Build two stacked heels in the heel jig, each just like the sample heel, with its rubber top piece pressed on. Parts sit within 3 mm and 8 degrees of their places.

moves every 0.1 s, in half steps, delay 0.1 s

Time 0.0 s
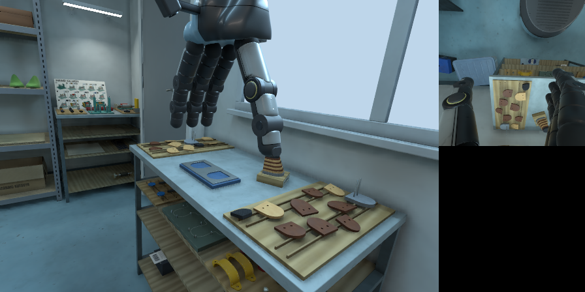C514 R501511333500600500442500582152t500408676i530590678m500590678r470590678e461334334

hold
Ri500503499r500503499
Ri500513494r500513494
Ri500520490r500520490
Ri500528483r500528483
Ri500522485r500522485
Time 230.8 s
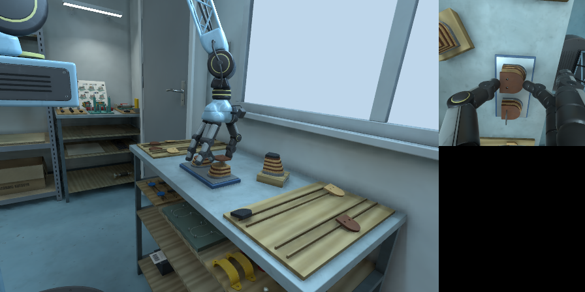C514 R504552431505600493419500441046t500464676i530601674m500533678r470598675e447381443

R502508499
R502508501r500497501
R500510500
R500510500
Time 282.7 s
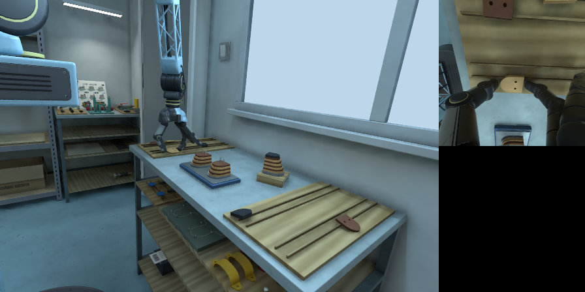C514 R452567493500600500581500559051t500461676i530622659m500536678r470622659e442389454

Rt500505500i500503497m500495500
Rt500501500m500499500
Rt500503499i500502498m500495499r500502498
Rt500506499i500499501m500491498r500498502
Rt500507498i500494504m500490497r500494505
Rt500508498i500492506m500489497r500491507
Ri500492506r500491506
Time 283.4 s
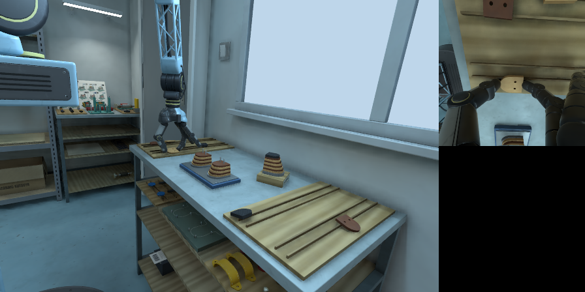C514 R452567493500600500581500559043t500465676i530617664m500531678r470617663e442389454

Ri500492505m500490498r500494504
Ri500492505r500498501
Ri500492505
Ri500492505r500503498
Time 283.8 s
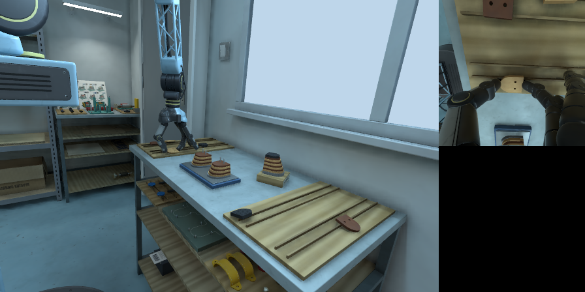C514 R452567493500600500581500559043t500465675i530607670m500531678r470604673e442389454

R500496500
R502488501
R505476495
R510462488499500498500
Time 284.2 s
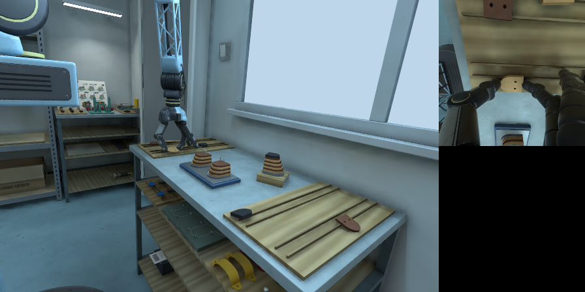C514 R452565493501600500581499559043t500465675i530600674m500531678r470604673e442388453

R518452474497500497500
R532450461495500496500
R545452450493500496500
R548456445491500495500
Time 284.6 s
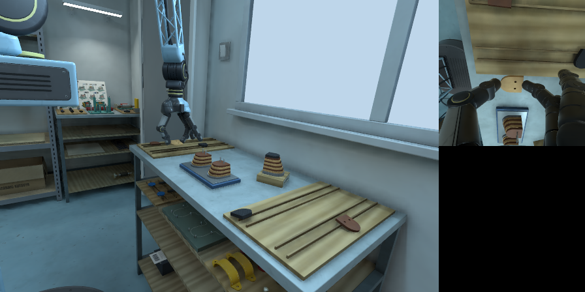C514 R458555487503600498581499559043t500465675i530600674m500531678r470605673e441380446

R548458445491500495500
R551464444491500493500
R552474438491502493500
R551484435493500496500
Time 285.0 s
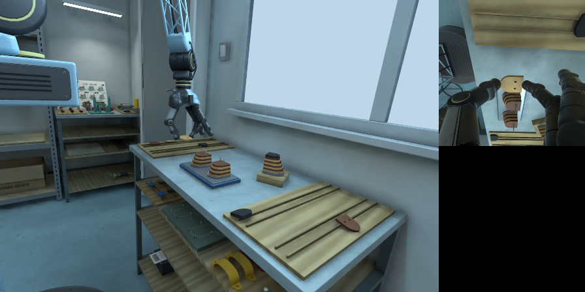C514 R469546474507599492581499559043t500465675i530600674m500531678r470605672e441373438

R556490432493500496500
R560492432493500496500
R562496432493502496500
R560500432495502496500e525500478
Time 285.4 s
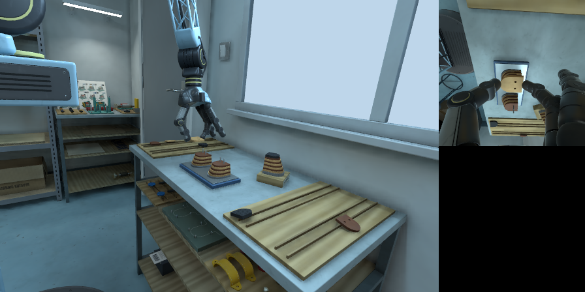C514 R481544459510599487581499559043t500465675i530600674m500531678r470605672e444371432

R558502431495500496500e527500478
R557502431495500496500e525500478
R554502432497500497500e525502478
R552504431497500497500e525502476
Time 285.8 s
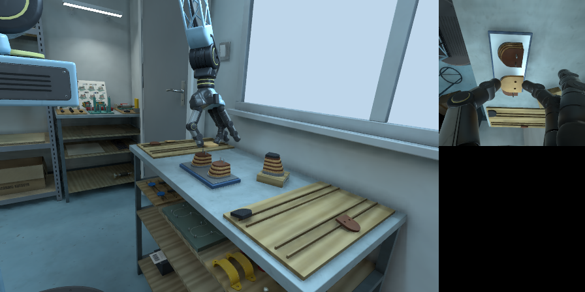C514 R494545444512598484581500558043t500465675i530600674m500531678r470605672e450371426

R546510438
R531520457
R517524476
R508520488499500498500
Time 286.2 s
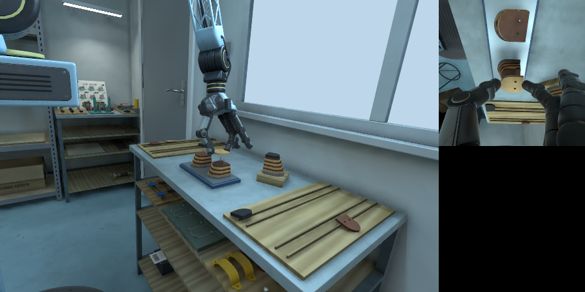C514 R503548433512598483581500558043t500465675i530600674m500531678r470605672e456372422

R502514494
hold
hold
hold
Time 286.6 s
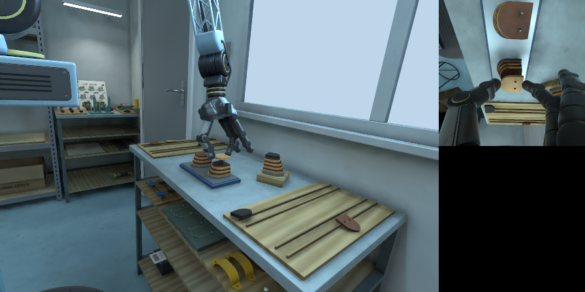C514 R503550431513598483581499558043t500465675i530600674m500531678r470605672e458375424

R499500502
hold
R499500502500502500500
R499500502
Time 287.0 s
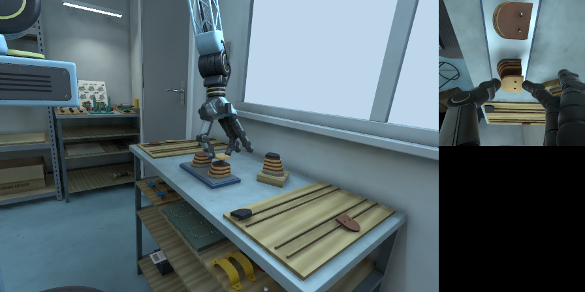C514 R503550432513598483581499558043t500465675i530600674m500531678r470605672e457375425

hold
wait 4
R498502499
hold
R500502500
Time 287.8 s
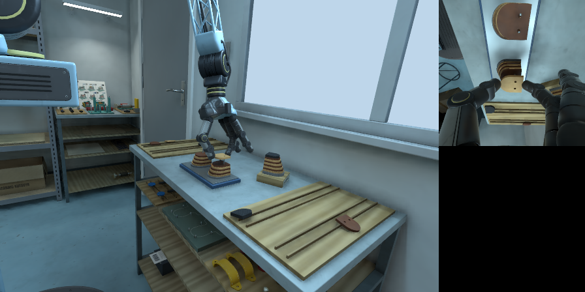C514 R503550432513598483582499557043t500465675i530600674m500531678r470605672e457375425

R500502500
R500504500
R498504499
hold
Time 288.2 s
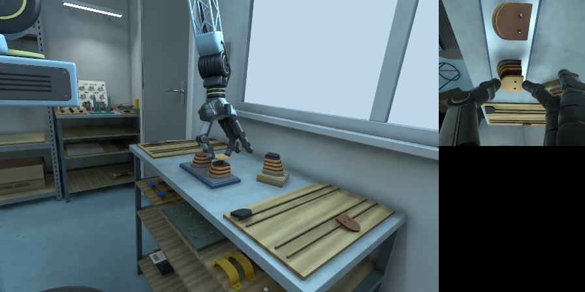C514 R503551432513598483582499557043t500465675i530600674m500531678r470605672e458375425

R500502500
R500504500
R500506500
R500508500
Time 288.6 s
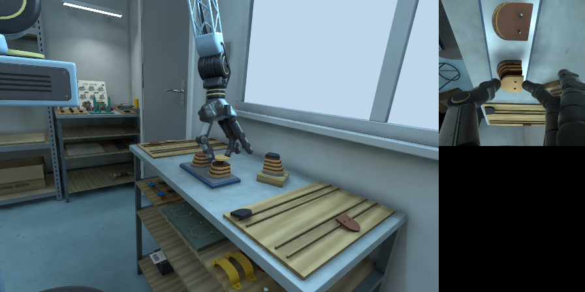C514 R503552432513598483582499557043t500465675i530600674m500531678r470605672e458376426

R501508502
R501506502
R500506500
R500506500
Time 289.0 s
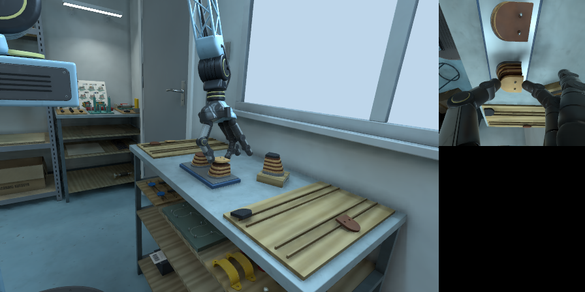C514 R503553432513598482582499557043t500465675i530600674m500531678r470605672e459377427

R500506500
R500504500
hold
hold
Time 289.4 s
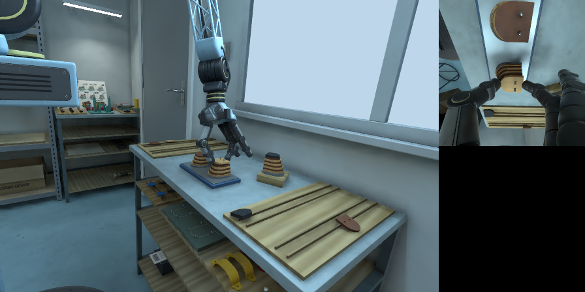C514 R503555432513598483582499557043t500465675i530600674m500531678r470605672e459378428

Rt500505499m500492498r500502499
Rt500502500m500497500r500501500
Rt500499500m500501500
hold
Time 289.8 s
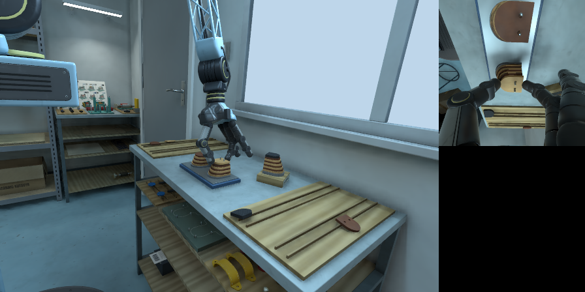C514 R503555432513598483582499557044t500465676i530600674m500532678r470606672e459378428

Rt500499500m500501500
Rt500499500m500501500
Rt500497500i500502499m500503500r500502499
Rt500496500m500504500
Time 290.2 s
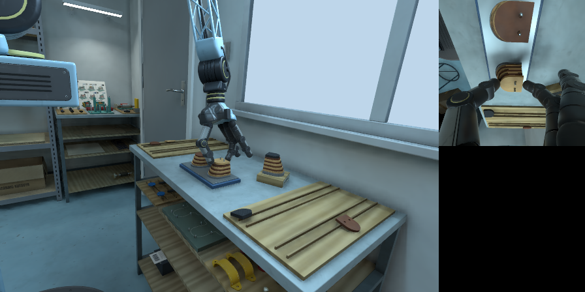C514 R503555432513598483582499557047t500463676i530600674m500533678r470605672e459378428

Rt500497500i500507496r500506496
Rt500499500i500513492r500509493
Ri500513491r500513491
Ri500511492r500512490
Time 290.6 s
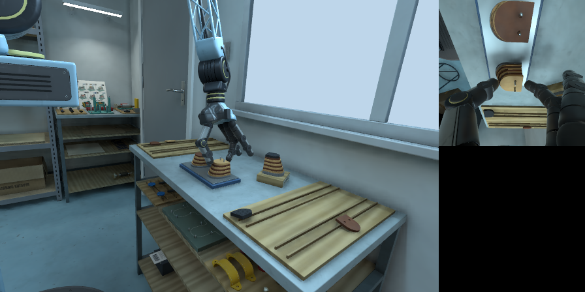C514 R503555432513598483582499557053t500461676i530610669m500537678r470611668e459378428

Rr500511491
Ri500508494
hold
Ri500505496
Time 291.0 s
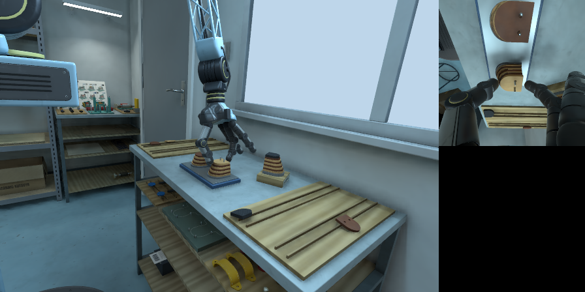C514 R503555432513598483582499557053t500461676i530616664m500537678r470623658e459378428

R501492498i500505496r500501499
R501482496i500505496
R507470489501500502500i500505496
R515460481i500504497
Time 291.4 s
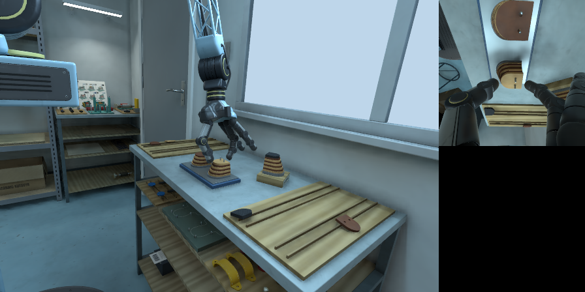C514 R503552431513598483582499557053t500461676i530622660m500537678r470624657e458377427

R530456465503500503500
R541458451505500504500
R551470442505502504500
R558482439505500504500
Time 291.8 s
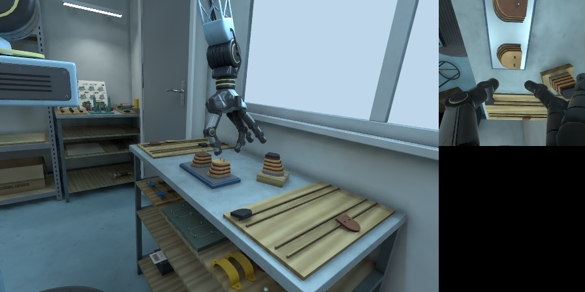C514 R510543423511598485582499558053t500461676i530624657m500537678r470624657e460370413

R558492439505500504500
R559498435505500504500
R564502435505500504500
R569504438505500504500
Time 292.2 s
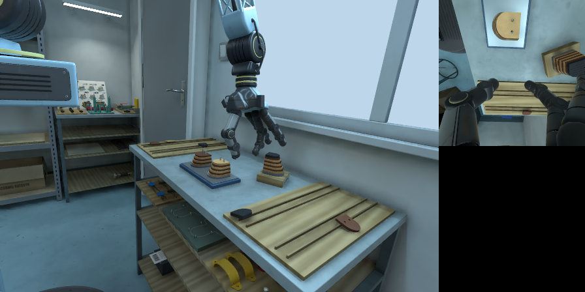C514 R523542410508599489582500558053t500461676i530625657m500537678r470624657e468370397

R568504440505500504500
R566504441505500504500
R568506442505500504500e539526428
R572508443e538530430
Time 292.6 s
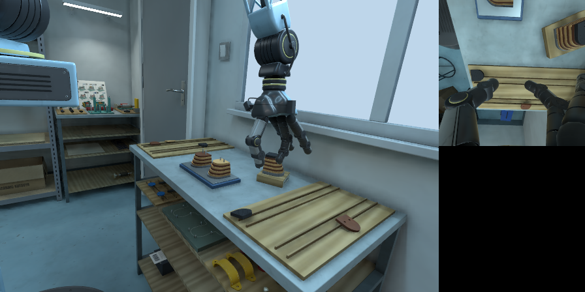C514 R538543397505600493582500558053t500461676i530625657m500537678r470624657e477375381

R573512447504500501500e538534438
R572516451506502502500e538538444
R573518452506502502500
R575518452506500502500
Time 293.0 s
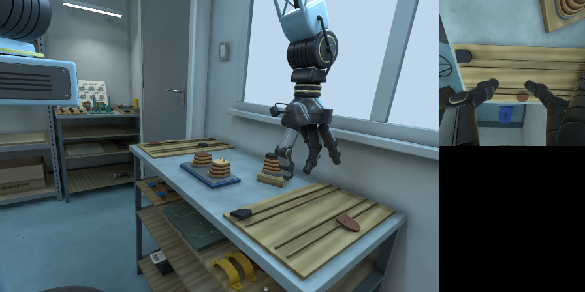C514 R554545385503600496582500557053t500461676i530625657m500537678r470624657e486382367

R573518454504500501500
R569518455504500501500
R564526455504500501500
R558536456504500501500
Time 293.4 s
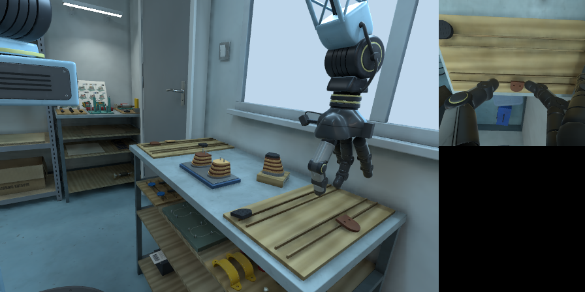C514 R570550375501600499582500558053t500461676i530625657m500537678r470624657e494393357

R545542465
R532542476
R518534486
R508524494
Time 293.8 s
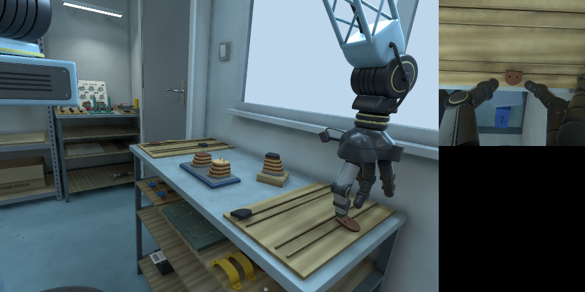C514 R579559368500600500582500558053t500461676i530625657m500537678r470624657e501405351

R502512499
hold
R501498498500500500500
hold
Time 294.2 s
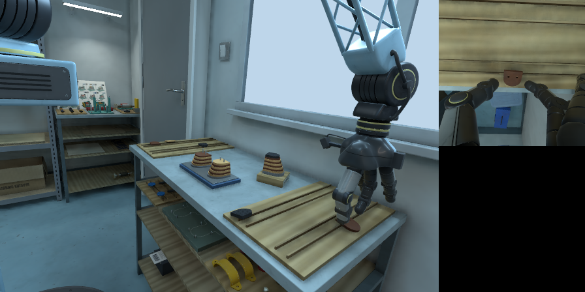C514 R580561368500600500582500558053t500461676i530625657m500537678r470624657e502407350

R500500500
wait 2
R500502500t500503500m500497500
R499504502i500499501m500495499r500499501
R501508504500498500500t500501500i500501500m500498500r500501500
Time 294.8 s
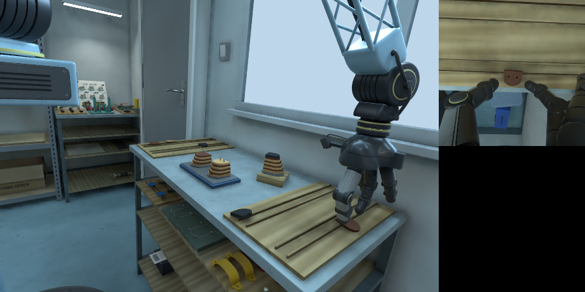C514 R580561368500600500582500558053t500461676i530625657m500537678r470624657e502408350

R501510504t500501500m500498500
R501512502t500501500m500501500
R501510502
R501510502
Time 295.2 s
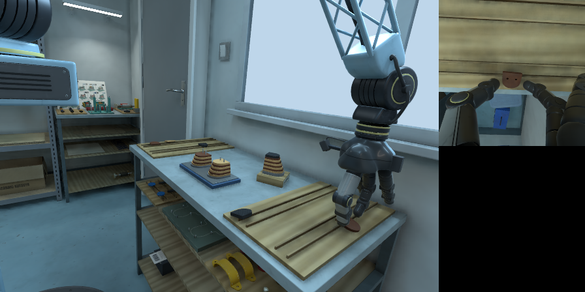C514 R580563368500600500581500558048t500463676i530625657m500534678r470624657e503409351

R500512500501498498500
R498512499
R500510500
R502508501
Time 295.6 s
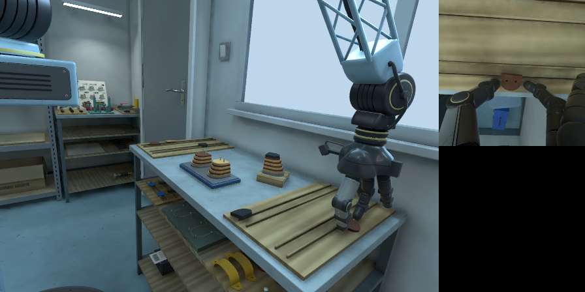C514 R580566369501600501581499559048t500463676i530624658m500535678r470624658e504411351

R500506500
R500500500
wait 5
Rr500501499
Rt500503500m500497500
Rt500504500m500495500
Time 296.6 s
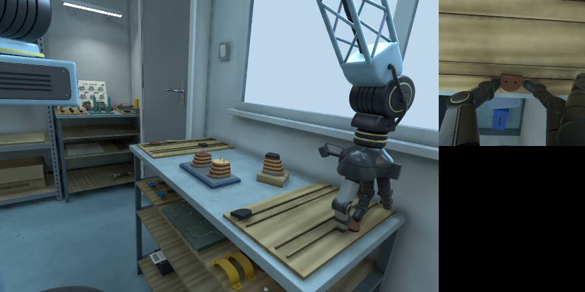C514 R580567369501600501581499559048t500464676i530624658m500535678r470624658e504412351

Rt500504500
Rt500504500m500495500
Rt500504500m500495500
Rt500501500m500498500
Rt500504499i500498501m500494498r500499501
Rt500506498i500493506m500490497r500494505
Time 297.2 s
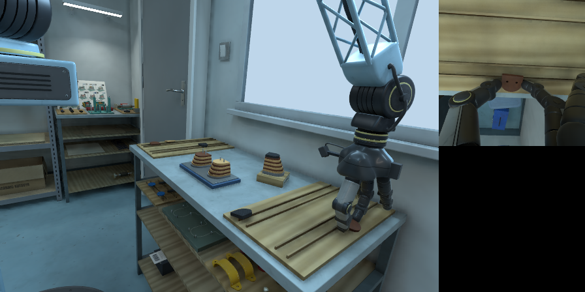C514 R580567369501600501581499559040t500467676i530624658m500530678r470623658e504412351

Ri500490508r500491508
Rt500507498i500492506m500490497r500491507
Ri500494504r500492506
Ri500498502r500494504
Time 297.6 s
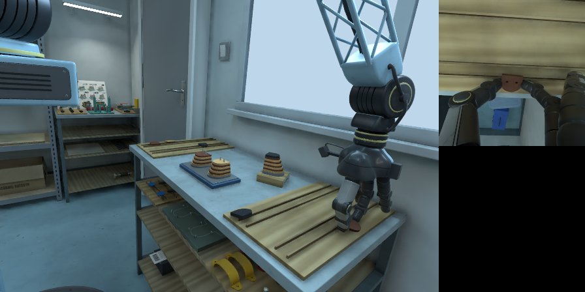C514 R580567369501600501581499559038t500468675i530611668m500529678r470615665e504412351

Rr500497502
R498494501
R497488503i500499500
R492476506500504500500i500497502
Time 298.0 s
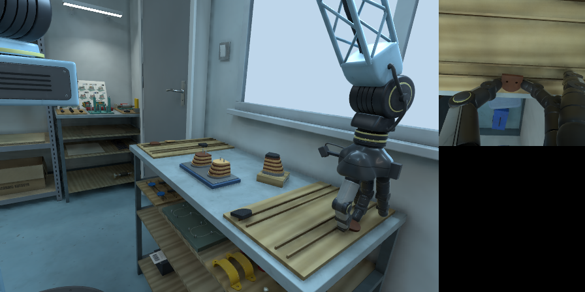C514 R580566369501600501581499559038t500468675i530608670m500529678r470606672e504411351

R487464511498508499500t500505499i500496502m500494499
R476454518498516499500i500496502m500493498r500504497
R463452529496526499500i500498501m500492498
R454456533496532499500t500506499i500497502m500491498r500503498
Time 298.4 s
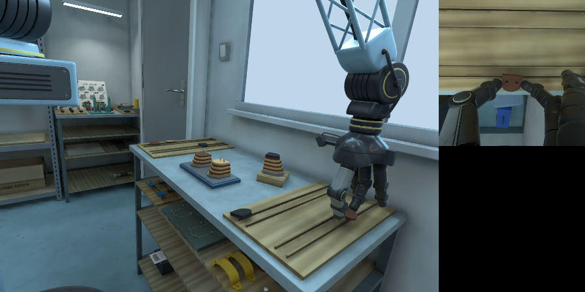C514 R577559371501600500585499553038t500468675i530604672m500529678r470605672e501404354

R447462535496534499500t500507499i500496502m500490498
R447466533494536500500i500497502
R449470536494536500500r500503498
R448472539496534499500i500498501m500490497
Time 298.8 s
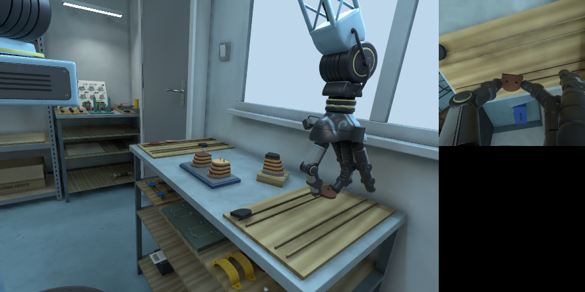C514 R566550378502600496595499530038t500468676i530600674m500529678r470606672e493391366

R445474541496534501500i500500499
R442480544496536501500
R441490550493536502500t500507498i500499500
R439496549493534502500i500495502
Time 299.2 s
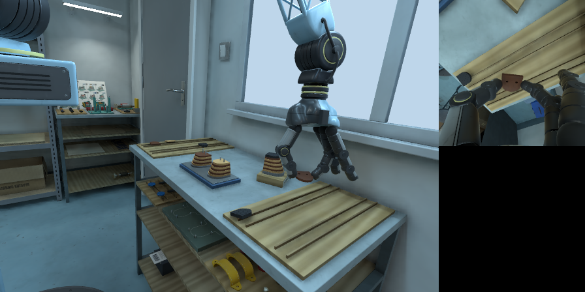C514 R554545387502600493600498503037t500468676i530600674m500529678r470606672e486383379

R441496550495534503500
R441494548495536503500
R441494548495536503500e471486552
R439494549496534501500e470486548
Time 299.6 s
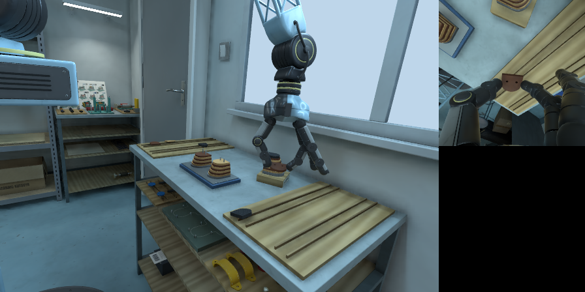C514 R541544398498599489597499475037t500468676i530595676m500529678r470606672e480379394

R437492547494534500500e466486549
R436494553495534503500e467490553
R437498562495532503500e469494554
R438500566495528503500e472496550
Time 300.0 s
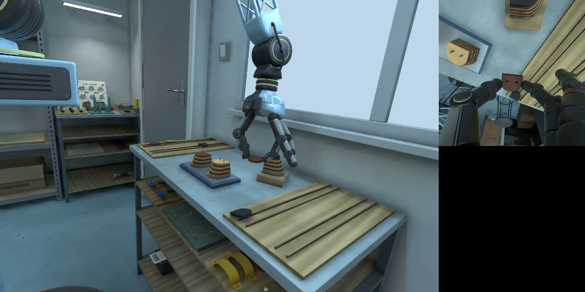C514 R527543409494599486587498451037t500468676i530595676m500529678r470606672e472376405

R438502566497526503500e472498548
R442502567499526504500e473500544
R445504564497526503500e476502541
R453514551497520503500e484508535
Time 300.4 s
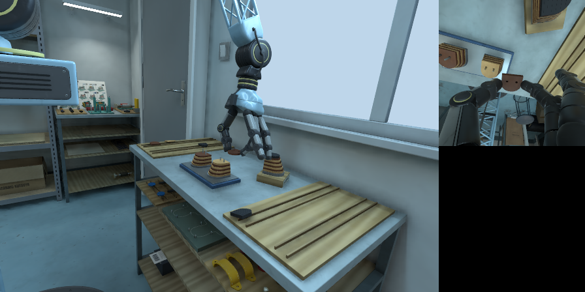C514 R514543423489598485574498433037t500468676i530595676m500529678r470606672e465375416

R464524534499514502500e498514529
R479528517499508502500e507516519
R492522508e509514511
R495514503502502501500
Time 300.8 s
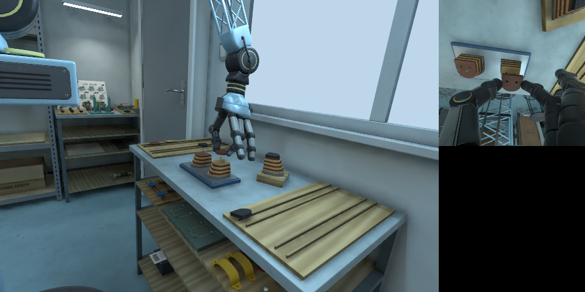C514 R506547432486598485566498425037t500468676i530595676m500529678r470606672e464378422

R498506501
hold
hold
hold
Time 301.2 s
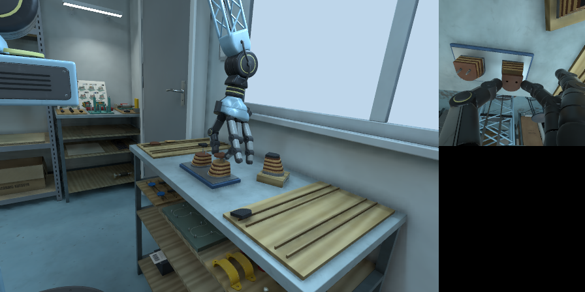C514 R505549432486598486565498424037t500468676i530595676m500529678r470606672e465379423

R501500498
R503502497
R503504497
R502504499
hold
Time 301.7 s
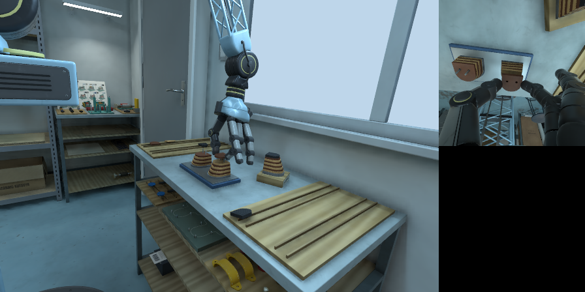C514 R505550432486598486565499424037t500468676i530595676m500529678r470606672e465379423

hold
hold
R498500499
hold
R499500498
